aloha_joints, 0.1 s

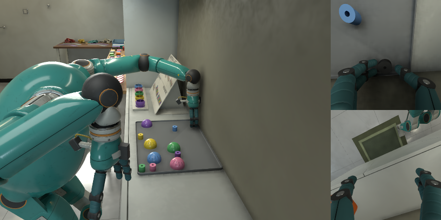R joints -28 81 82 124 -73 115 135, 250 -480 168, 0 0 -100, 36 93 0, 126, tips 0 -75 146, 12 74 147, -12 74 147. L joints 109 55 -80 81 -88 81 132, 606 164 22, 7 -1 -100, 14 99 0, 38, tips 0 28 145, 12 -27 147, -12 -27 147. Torso joints 394. Base. Camera 301 -908 543, 14 91 -38, 99 -14 2
[1.900, 0.957, -1.389, 1.409, -1.532, 1.420, 2.306, 0.31, 0.000, 0.028, 0.145, 0.012, -0.027, 0.147, -0.012, -0.027, 0.147, -0.495, 1.409, 1.431, 2.160, -1.266, 2.010, 2.356, 1.00, 0.000, -0.075, 0.146, 0.012, 0.074, 0.147, -0.012, 0.074, 0.147, 0.394, 0.000, 0.000, 0.000]

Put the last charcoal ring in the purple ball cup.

[1.900, 0.957, -1.389, 1.409, -1.532, 1.420, 2.305, 0.27, 0.000, 0.024, 0.145, 0.012, -0.022, 0.147, -0.012, -0.023, 0.147, -0.495, 1.410, 1.431, 2.160, -1.266, 2.010, 2.357, 1.00, 0.000, -0.075, 0.146, 0.012, 0.074, 0.147, -0.012, 0.074, 0.147, 0.394, 0.000, 0.000, 0.000]
